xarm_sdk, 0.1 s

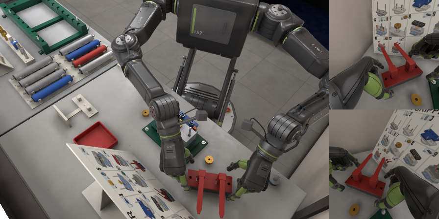R 651 92 52, -7 44 -90, 99 16 0, 50, tips 15 2 125, 15 91 126, 7 44 69, -10 41 60, -22 40 55. L 631 212 45, 7 -43 -90, -98 -17 1, 50, tips 16 -3 124, 15 -91 126, 7 -44 69, -10 -41 60, -22 -40 55. Base. Camera 931 105 757, -55 -19 -81, -34 94 1
right.set_servo_cartesian([650.9, 91.9, 51.5, -179.9, -26.3, 99.4])
right.set_gripper_position(447)
right.move_thumb(14.8, 2.2, 124.5)
right.move_index(15.2, 91.0, 125.7)
right.move_middle(6.6, 44.2, 68.7)
right.move_ring(-9.6, 41.0, 60.3)
right.move_little(-21.6, 39.8, 54.6)
left.set_servo_cartesian([631.2, 211.8, 44.7, 179.5, -25.9, -79.7])
left.set_gripper_position(442)
left.move_thumb(15.6, -2.7, 124.3)
left.move_index(15.1, -91.4, 125.7)
left.move_middle(6.6, -43.8, 68.6)
left.move_ring(-9.9, -41.2, 60.5)
left.move_little(-21.6, -39.8, 54.8)
base.move(0.0, 0.0, 0.0)

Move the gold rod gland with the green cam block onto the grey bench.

right.set_servo_cartesian([646.5, 85.7, 95.3, -179.8, -26.3, 99.3])
right.set_gripper_position(446)
right.move_index(15.3, 91.3, 125.7)
right.move_middle(6.6, 43.2, 73.7)
right.move_ring(-9.6, 41.0, 62.3)
right.move_little(-21.6, 39.8, 56.6)
left.set_servo_cartesian([632.0, 211.8, 83.4, 179.5, -25.9, -79.8])
left.set_gripper_position(440)
left.move_thumb(15.7, -2.3, 124.2)
left.move_index(14.5, -90.7, 125.8)
left.move_middle(6.6, -43.7, 72.9)
left.move_ring(-9.9, -40.3, 63.6)
left.move_little(-20.8, -39.2, 58.6)
